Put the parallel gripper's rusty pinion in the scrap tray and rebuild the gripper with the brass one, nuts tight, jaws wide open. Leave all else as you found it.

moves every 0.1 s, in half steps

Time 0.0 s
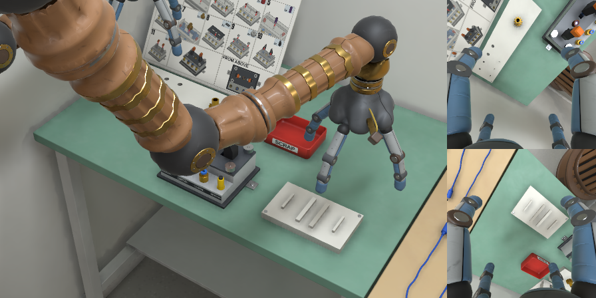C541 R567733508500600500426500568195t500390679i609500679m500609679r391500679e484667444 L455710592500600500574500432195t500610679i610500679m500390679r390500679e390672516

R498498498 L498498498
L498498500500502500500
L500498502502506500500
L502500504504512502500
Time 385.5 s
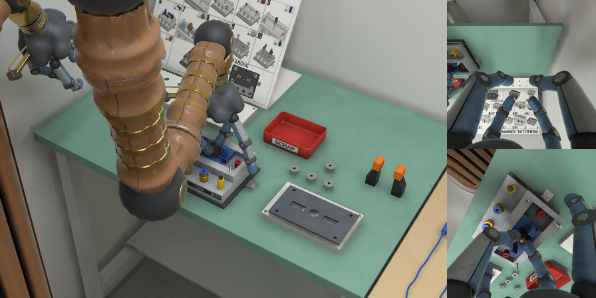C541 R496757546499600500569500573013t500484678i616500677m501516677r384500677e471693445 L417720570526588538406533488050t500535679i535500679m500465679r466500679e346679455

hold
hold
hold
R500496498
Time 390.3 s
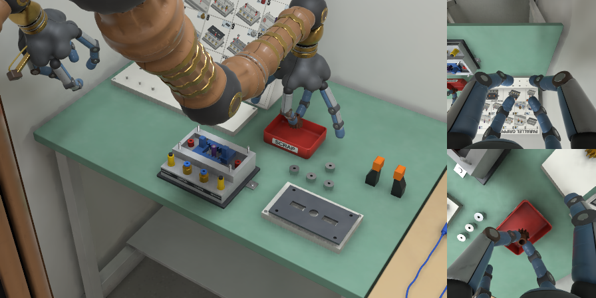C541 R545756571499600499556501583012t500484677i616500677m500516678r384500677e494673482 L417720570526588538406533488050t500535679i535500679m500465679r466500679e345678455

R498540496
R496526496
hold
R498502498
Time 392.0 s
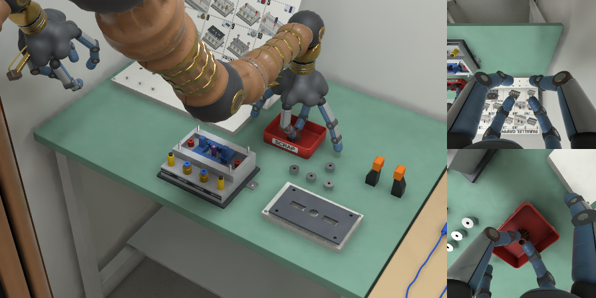C541 R545767571499600500556500583012t500484677i616500677m500516677r384500677e495673483 L417720570526588538406533488050t500535679i535500679m500465679r466500679e345678455

R500498498
hold
hold
hold
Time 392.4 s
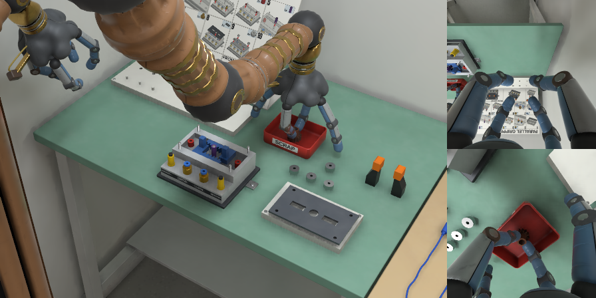C541 R546767572499600500556500583012t500484677i616500677m500516677r384500677e495673483 L417720570526588538406533488050t500535679i535500679m500465679r466500679e345678455

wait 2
Rt500511494m500483490
Rt500505498m500492496
Rt500499500m500500501
Rm500501500
Rt500499499m500501499
Rt500498499m500502499
Rt500497500m500503500
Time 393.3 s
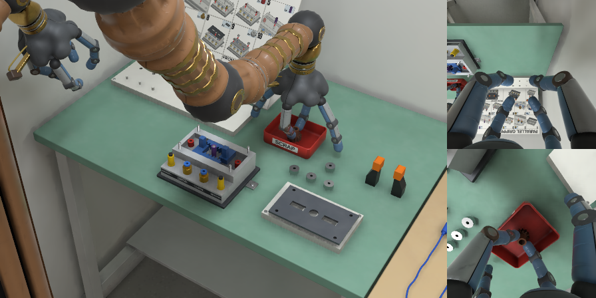C541 R546767571499600500556500583016t500482678i616500677m500518678r384500677e495673483 L417720570526588538406533488050t500535679i535500679m500465679r466500679e345678455

Rt500491501i514500493m500510501r486500493
Ri520500489r480500488
Rt500494501i520500488r479500487
Ri516500489r483500488
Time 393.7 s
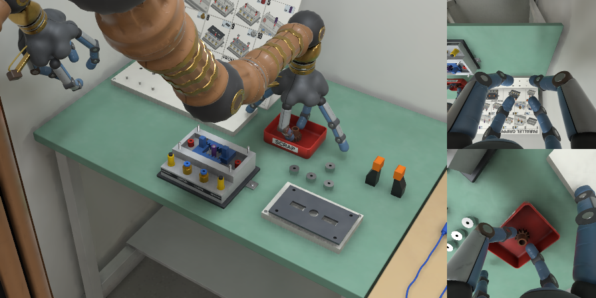C541 R546767571499600500556500583033t500473678i630500669m500526678r370500670e495673483 L417720570526588538406533488050t500535679i535500679m500465679r466500679e345678455

Rt500499500i511500491m500503501r489500491
Rt500499500i508500494m500503501r494500495
Rr495500496
Ri504500496m500503501
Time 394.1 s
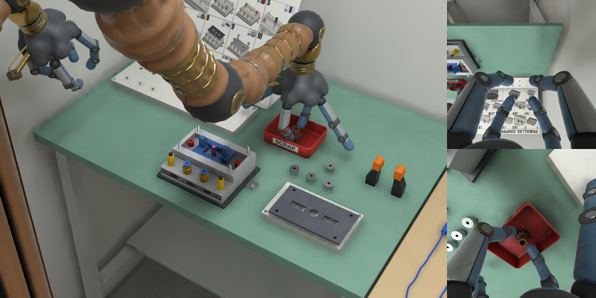C541 R546766571499600500556500583036t500472679i643500660m500528678r358500661e495673483 L417720570526588538406533488050t500535679i535500679m500465679r466500679e345678455

R498496498r498500498
R498492498r499500499
R498484498
R498474498m500499500
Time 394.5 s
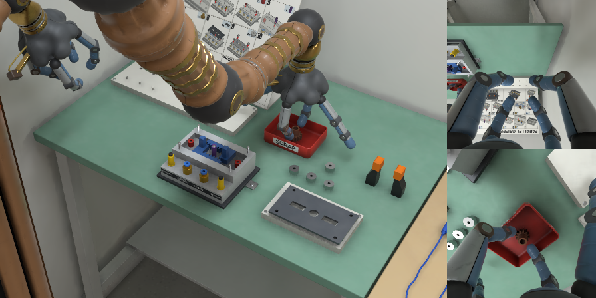C541 R545765572500600500556500583039t500471679i646500657m500530679r354500658e495673483 L417720570526588538406533488050t500535679i535500679m500465679r466500679e345678455

R498466496
R500460496
R500468498
R500484498
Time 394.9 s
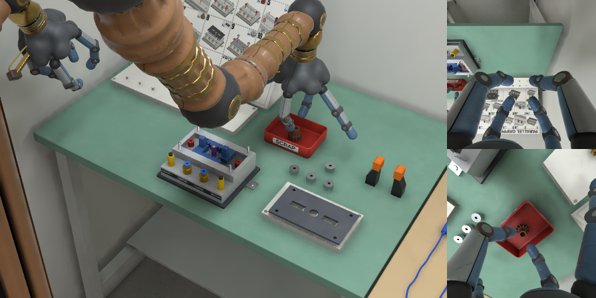C541 R545758571500600501556500583038t500471679i646500657m500529679r354500658e494674481 L417720570526588538406533488050t500535679i535500679m500465679r466500679e345678455

hold
hold
R498498500
R490494501
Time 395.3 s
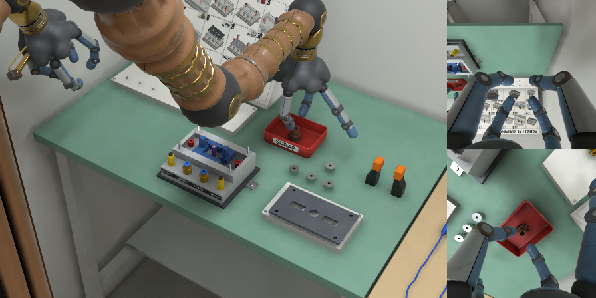C541 R546757571499600500556500583038t500471679i646500657m500529679r354500658e494674481 L417720570526588538406533488050t500535679i535500679m500465679r466500679e345678455

R482488504
R469482511
R458476518500498500500
R447478527500496500500
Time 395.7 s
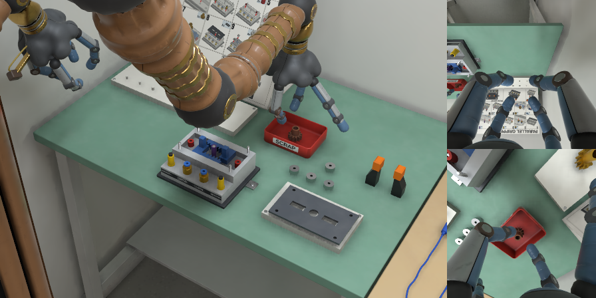C541 R539754574500600500555500583038t500471679i646500657m500529679r354500658e491675482 L417720570526588538406533488050t500535679i535500679m500465679r466500679e345678455

R437482532500496500500
R433490534
R433496534500496500500
R433498532
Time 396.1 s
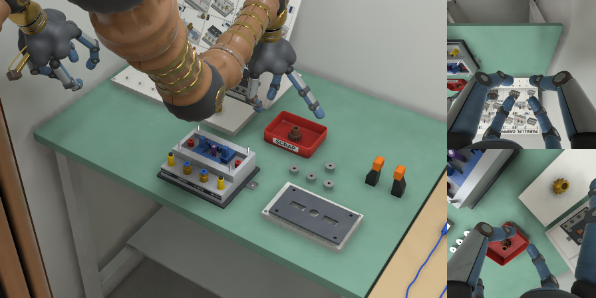C541 R525752582500600500553500585038t500471679i646500657m500529679r354500658e486674485 L417720570526588538406533488050t500535679i535500679m500465679r466500679e345678455

R433498532502496502500
R433498534502496502500
R435498534500496500500
R435496532500496500500
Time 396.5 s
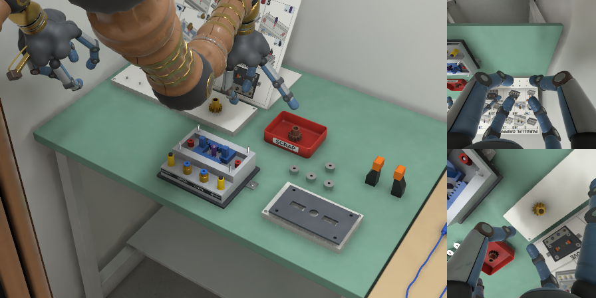C541 R510752590500600500551500586038t500471679i646500657m500529679r354500658e482671490 L417720570526588538406533488050t500535679i535500679m500465679r466500679e345678455

R435498530
R443504527502498500500
R456512518502496500500
R477516510
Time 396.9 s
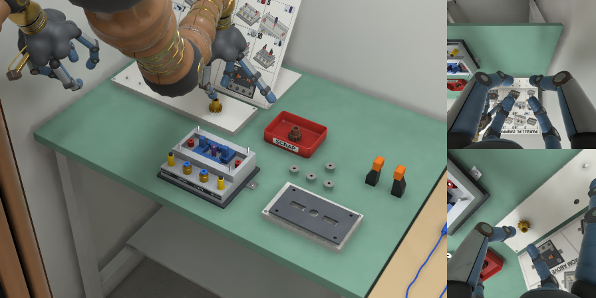C541 R498753597500600500549500587038t500471679i646500657m500529679r354500658e478668495 L417720570526588538406533488050t500535679i535500679m500465679r466500679e345678455

R494516501
R500510496
hold
hold
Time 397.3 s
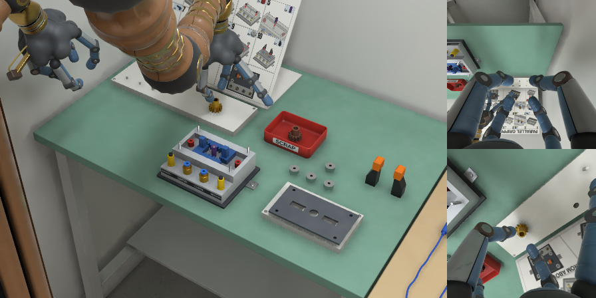C541 R497756597500600501549500587038t500471679i646500657m500529679r354500658e478667495 L417720570526588538406533488050t500535679i535500679m500465679r466500679e345678455

hold
hold
R500506500
R500512500
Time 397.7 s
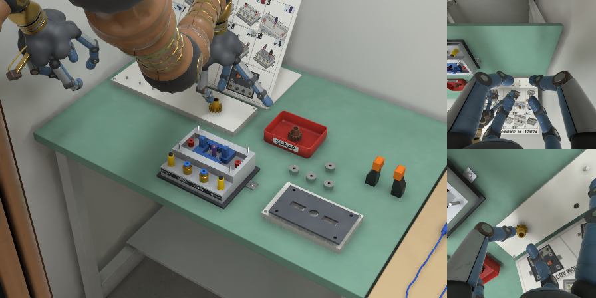C541 R496757597500600501549500587038t500471679i646500657m500529679r354500658e478667496 L417720570526588538406533488050t500535679i535500679m500465679r466500679e345678455

R500518498
R500520498500500500500
R500520498
R500518498
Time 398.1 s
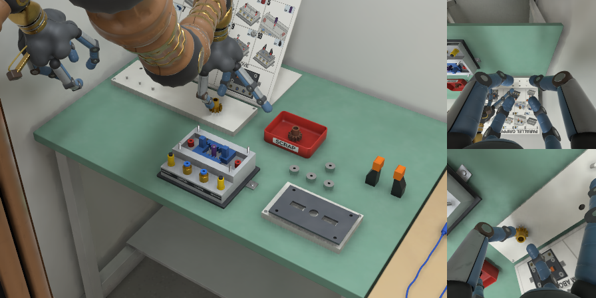C541 R497762598500600500549500587038t500471679i646500657m500529679r354500658e478665498 L417720570526588538406533488050t500535679i535500679m500465679r466500679e345678455

R498514496
R498506496
hold
R500500498
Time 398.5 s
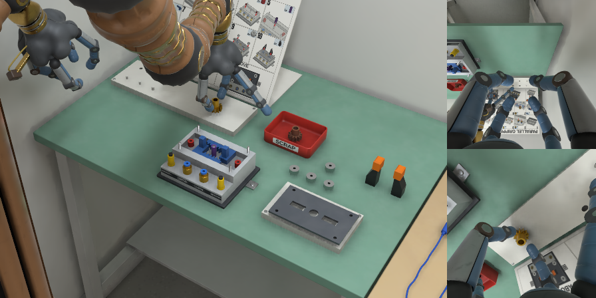C541 R496763597500600500549500587038t500471679i646500657m500529679r354500658e478665498 L417720570527588538406533488050t500535679i535500679m500465679r466500679e345678455

hold
hold
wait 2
R500496496
hold
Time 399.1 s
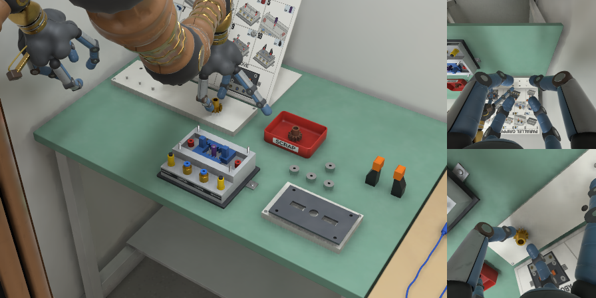C541 R496763598500600500549500587038t500471679i646500657m500529679r354500658e478664498 L417720570527588538406533488050t500535679i535500679m500465679r466500679e345678455

hold
R500498496
R500498496
hold
Rt500505500m500494500
Rt500511500m500488500
Rt500512500m500487500
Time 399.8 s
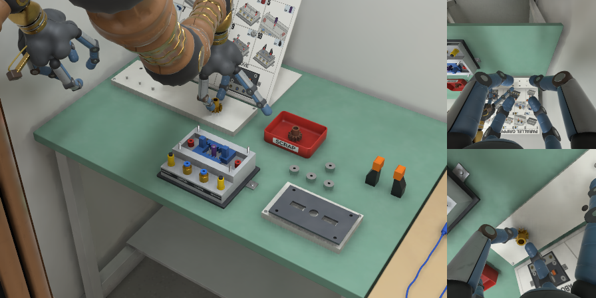C541 R497763597500600500549500587028t500476679i646500657m500524680r354500658e478665498 L417720570527588538406533488050t500535679i535500679m500465679r466500679e345678455

Rt500502499i500500501m500496498
Rt500506496i496500504m500489494r504500503
Rt500512494i493500506m500482490r507500506
Rt500515493i491500508m500479489r508500506
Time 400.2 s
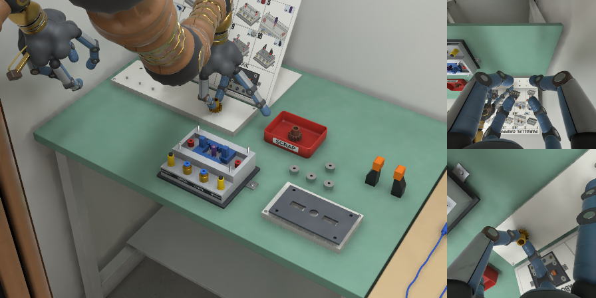C541 R497763597500600500549500587013t500483678i640500663m500516677r359500662e478665498 L417720570527588538406533488050t500535679i535500679m500465679r466500679e345678455

Ri491500507r508500506
Ri493500505r508500506
Ri494500504r508500505
Ri494500504r508500505
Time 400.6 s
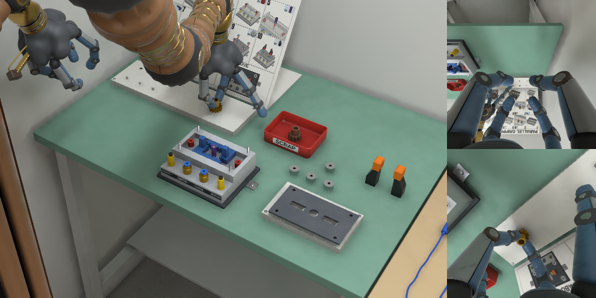C541 R497763597500600500549500587012t500484678i631500669m500515678r369500669e478665498 L417720570527588538406533488050t500535679i535500679m500465679r466500679e345678455

Ri493500504r508500505
Rr508500505
Ri495500503r509500505
Ri495500503r508500504
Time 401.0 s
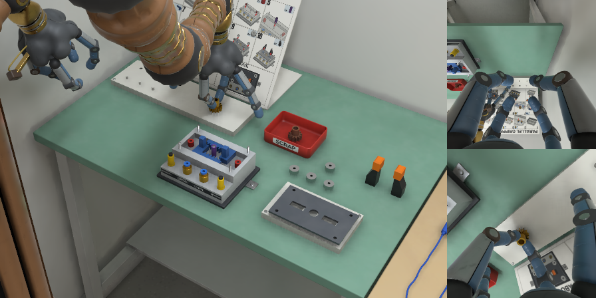C541 R497763597500600500549500587012t500484678i625500673m500515678r377500674e478665498 L417720570526588538406533488050t500535679i535500679m500465679r466500679e345678455

hold
Ri497500501r504500502
R500496496
R500492498i499500500r502500501
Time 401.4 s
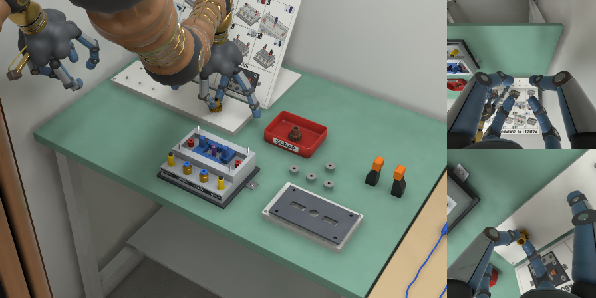C541 R497763597500600500549500587012t500483678i620500675m500515678r383500677e478665498 L417720570527588538406533488050t500535679i535500679m500465679r466500679e345678455

R500490498i497500501
R500488498i496500502
R500486496
R500486498
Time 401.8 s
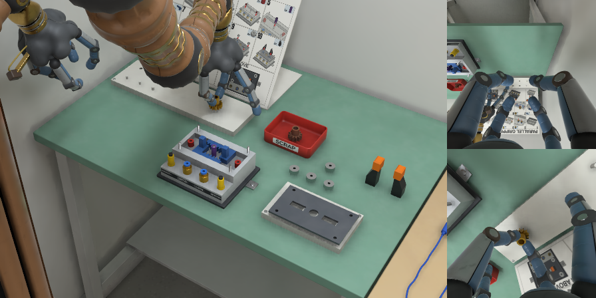C541 R497761597500600500549500587012t500483678i617500677m500515678r384500677e478665497 L417720570527588538406533488050t500535679i535500679m500465679r466500679e345678455

R500486498
R500486498
R500486498
R500486498
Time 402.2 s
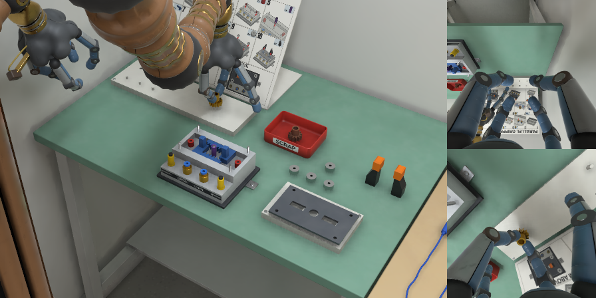C541 R497758598500600500549500587012t500483678i616500677m500515678r384500677e478666497 L417720570527588538406533488050t500535679i535500679m500465679r466500679e345678455

R500484498
R500486496
R500488496
hold
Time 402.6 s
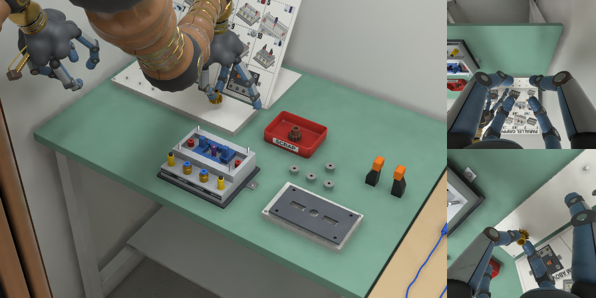C541 R497756598500600500549500587012t500483678i616500677m500515678r384500677e478666496 L417720570527588538406533488050t500535679i535500679m500465679r466500679e345678455

hold
hold
R499488494
R499478488
R500466480500502500500
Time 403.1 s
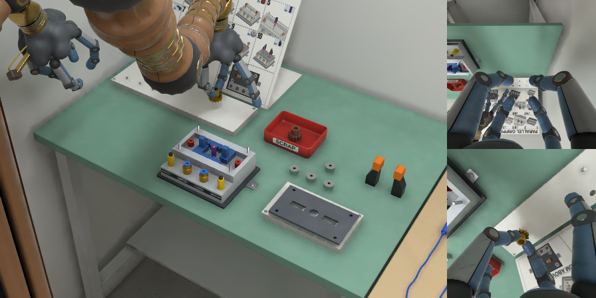C541 R497755597500600501549500587012t500483678i616500677m500515678r384500677e477668495 L417720570526588538406533488050t500535679i535500679m500465679r466500679e345678455

R498456474
R499450464500502500500
R500452452500504500500
R500470440498504502500
